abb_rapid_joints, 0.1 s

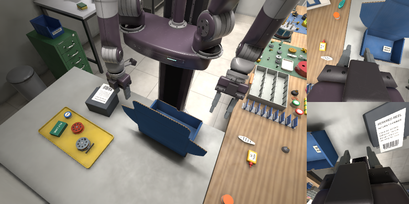R joints -20 8 56 101 3 15 21, 326 -87 122, 0 1 -100, -6 -100 -1, 53. L joints 57 11 26 148 -52 -37 -5, 280 329 210, 57 0 -82, 0 -100 0, 42. Torso joints 779. Base. Camera 684 276 710, -52 -29 -80, -48 88 0
T_ROB_R: MoveAbsJ [-20.2,8.3,55.6,101.1,2.6,14.9,21.1], vmax, fine, tool0;
T_ROB_R: g_MoveTo 52.9;
T_ROB_L: MoveAbsJ [56.8,10.7,25.5,147.8,-52.5,-37.4,-5.5], vmax, fine, tool0;
T_ROB_L: g_MoveTo 42.4;
Set_torso [778.7];
Set_base [0.0,0.0,0.0];

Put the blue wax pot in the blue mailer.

T_ROB_R: MoveAbsJ [-10.0,11.2,53.9,98.2,-0.1,16.7,13.5], vmax, fine, tool0;
T_ROB_L: MoveAbsJ [56.7,10.6,25.5,147.8,-52.4,-37.3,-5.4], vmax, fine, tool0;
